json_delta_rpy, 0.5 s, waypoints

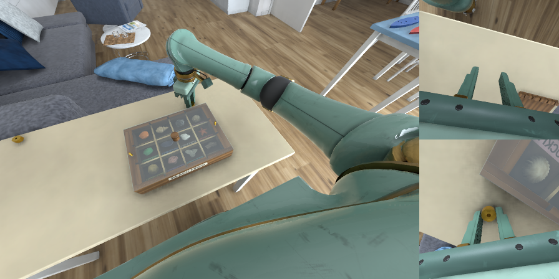R 591 -121 817, 1 0 -100, -71 70 -1, 25. L 316 430 978, 0 0 -100, -1 100 0, 38. Base. Camera 183 -27 1231, 46 -20 -86, -40 -92 0

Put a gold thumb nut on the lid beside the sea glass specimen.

{"right": {"position": {"x": -0.4, "y": -0.8, "z": 21.4}, "rotation": {"roll": 0.0, "pitch": -0.1, "yaw": 0.0}, "grip": 0.00}, "base": {"forward": 0.1, "left": 0.0, "turn_left": 0.0}}
